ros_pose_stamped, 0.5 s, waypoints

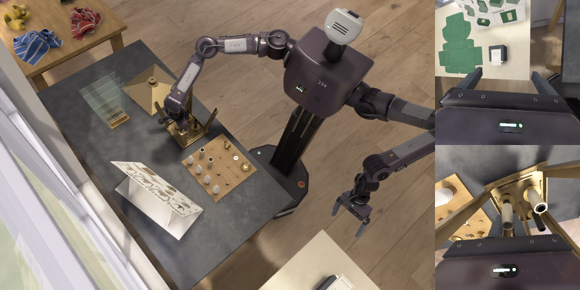R 418 -453 114, -24 11 -97, -43 -90 0, 24. L 450 424 398, 41 22 -88, -27 -90 -35, 110. Base. Camera 1127 221 1725, -40 -26 -88, -64 77 7
right_pose: {position: {x: 0.4185, y: -0.4533, z: 0.1141}, orientation: {x: -0.967, y: 0.217, z: 0.129, w: 0.028}}
right_gripper: {position: 0.0242}
left_pose: {position: {x: 0.4499, y: 0.4238, z: 0.3976}, orientation: {x: -0.955, y: 0.169, z: -0.191, w: 0.149}}
left_gripper: {position: 0.1100}
base: {forward: 0.0000, left: 0.0000, turn_left: 0.000}

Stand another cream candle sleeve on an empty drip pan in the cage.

right_pose: {position: {x: 0.4188, y: -0.4534, z: 0.0927}, orientation: {x: -0.967, y: 0.217, z: 0.128, w: 0.029}}
right_gripper: {position: 0.0372}
left_pose: {position: {x: 0.4499, y: 0.4239, z: 0.3976}, orientation: {x: -0.956, y: 0.169, z: -0.190, w: 0.149}}
base: {forward: 0.0001, left: 0.0001, turn_left: 0.000}
